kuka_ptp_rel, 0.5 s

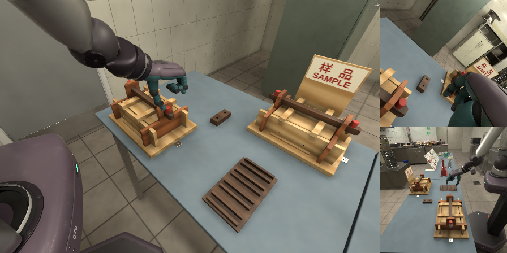R joints -42 11 -2 137 51 -23 -39, 402 219 212, 24 0 -97, 91 36 23, 42, tips 15 8 124, 15 86 125, 6 43 74, -10 40 66, -22 39 59. Torso joints 705. Base. Camera 269 -184 487, 31 67 -67, 91 -41 0

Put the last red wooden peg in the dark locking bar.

PTP_REL {A1 0.15, A2 -1.51, A3 -0.12, A4 1.55, A5 -1.07, A6 -1.96, A7 -0.13}
GRIP(43.5)
